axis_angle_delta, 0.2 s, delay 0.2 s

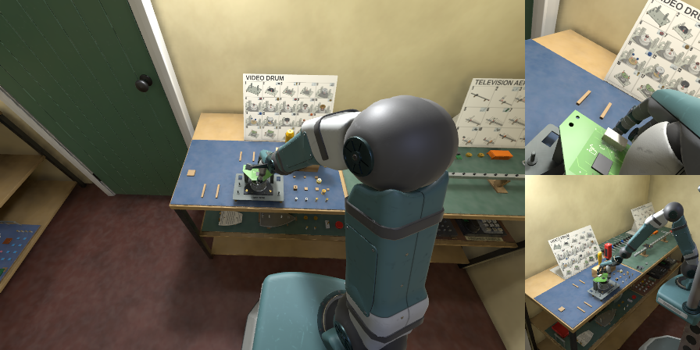R 489 285 105, -5 29 -96, 99 15 0, 46, tips 16 5 125, 15 87 126, 6 45 63. Base. Head 10 53. Camera 13 186 729, 59 11 -80, 18 -98 0

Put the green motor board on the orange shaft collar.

position: 0.0 0.0 -0.5; gripper: 3.0; thumb: 0.1 1.5 0.0; index: 0.1 -1.4 0.0; middle: 0.0 0.0 0.0
head: -0.2 0.0
